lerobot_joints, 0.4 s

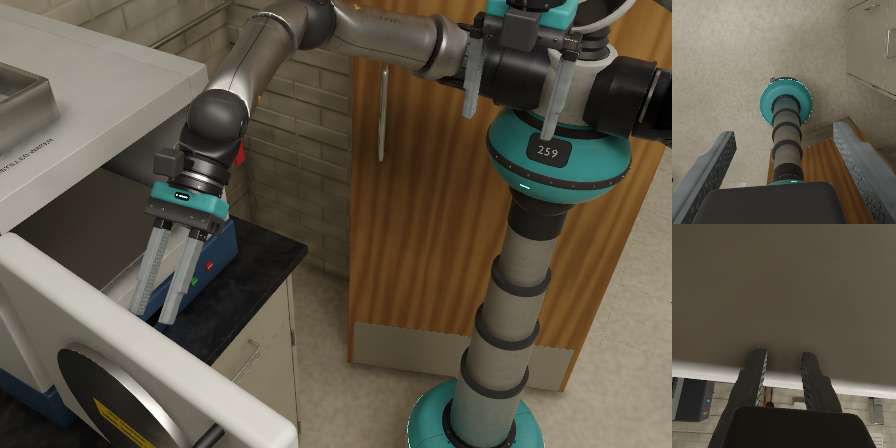R joints -58 137 51 67 -73 34 13, 666 -290 1376, 78 11 -62, -14 99 0, 28. L joints 135 8 -87 64 129 -115 67, 339 -18 1531, 0 0 -100, 0 -100 0, 80. Torso joints 480. Camera 968 117 1917, -65 -37 -67, -49 87 0
{"right_j1.pos": -57.8, "right_j2.pos": 137.1, "right_j3.pos": 50.7, "right_j4.pos": 67.3, "right_j5.pos": -72.8, "right_j6.pos": 34.2, "right_j7.pos": 13.1, "right_grip.pos": 35, "left_j1.pos": 134.7, "left_j2.pos": 7.7, "left_j3.pos": -86.5, "left_j4.pos": 64.3, "left_j5.pos": 128.9, "left_j6.pos": -115.2, "left_j7.pos": 67.0, "left_grip.pos": 100, "t1.pos": 479.7}

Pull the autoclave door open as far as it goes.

{"right_j1.pos": -61.5, "right_j2.pos": 140.9, "right_j3.pos": 48.8, "right_j4.pos": 60.4, "right_j5.pos": -75.0, "right_j6.pos": 27.1, "right_j7.pos": 17.9, "right_grip.pos": 35, "left_j1.pos": 134.7, "left_j2.pos": 7.7, "left_j3.pos": -86.5, "left_j4.pos": 64.3, "left_j5.pos": 128.9, "left_j6.pos": -115.2, "left_j7.pos": 67.0, "left_grip.pos": 100, "t1.pos": 479.7}
